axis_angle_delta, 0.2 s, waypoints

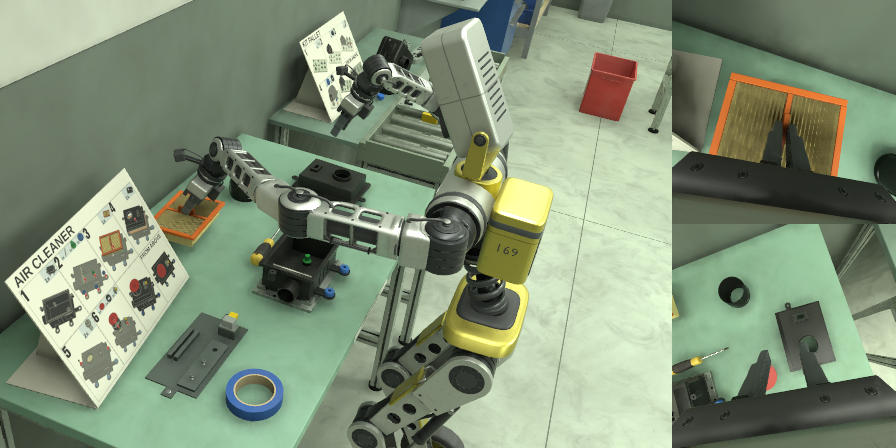R 458 -274 224, 40 -4 -92, -9 -100 1, 39. L 694 108 97, 46 4 -89, 9 -100 0, 7. Base. Camera -91 1363 1075, 25 -79 -56, -92 -37 11

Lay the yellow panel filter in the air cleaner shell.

right position: 0.0 0.0 0.0
left position: 0.0 0.0 0.0; rotation: 0.45 -0.78 0.44 0.1; gripper: 0.0
base: -0.2 0.0 0.0
